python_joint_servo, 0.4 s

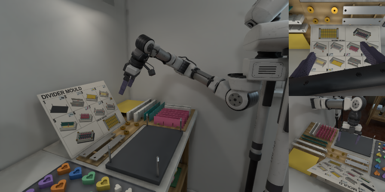R joints 32 109 -67 104 -94 100 -120, 744 179 255, 48 0 -88, -20 97 -11, 110. Torso joints 581. Base. Camera 343 820 397, 42 -88 -24, -91 -42 -3
arm.servo_j([0.553, 1.902, -1.168, 1.808, -1.637, 1.740, -2.098])
arm.gripper.move(0.110)
torso.move(0.581)
base.move(0.000, 0.000, 0.000)

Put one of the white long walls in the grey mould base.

arm.servo_j([0.542, 1.883, -1.249, 1.751, -1.792, 1.618, -2.149])
